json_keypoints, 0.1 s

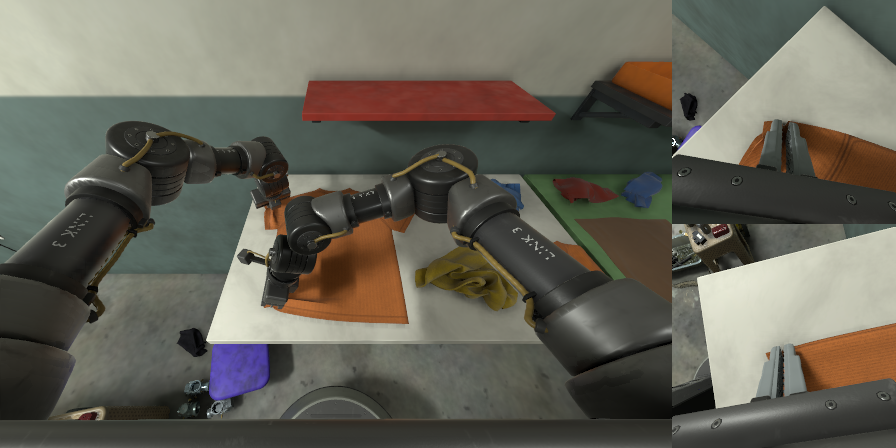R 389 172 817, 0 44 -90, 100 1 0, 4. L 727 223 818, 46 26 -85, 49 -87 0, 7. Base. Head 0 49. Camera 127 0 1392, 66 0 -75, 0 -100 0
{"right": {"points": [389.0, 119.6, 925.0, 376.8, 172.3, 817.2, 400.5, 172.6, 817.3]}, "left": {"points": [671.6, 192.3, 919.6, 733.3, 211.4, 817.5, 720.1, 235.0, 817.6]}, "base": [0.0, 0.0, 0.000], "head": [-0.002, 0.850]}

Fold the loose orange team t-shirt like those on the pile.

{"right": {"points": [390.0, 120.0, 924.0, 378.8, 172.4, 816.0, 400.8, 172.7, 816.1]}, "left": {"points": [672.0, 191.6, 919.5, 733.7, 210.1, 817.3, 720.1, 234.5, 817.3]}}
